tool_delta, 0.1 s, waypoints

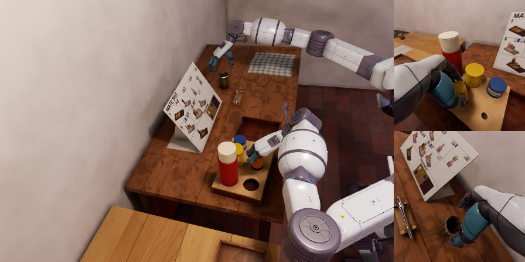R 43 893 1469, 0 100 0, -95 0 -30, 92, tips 21 2 153, 30 114 155, 6 114 155. L 144 889 769, -21 91 37, 87 0 49, 39, tips 22 -28 153, 31 -86 154, 6 -88 154. Base. Camera 1027, -9 69 72, 99 13 0

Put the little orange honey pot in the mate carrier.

R500499500500500500501t500500500i500500500m500500500 L496500509500500500486t504470492i499520494m501510497 B500500500
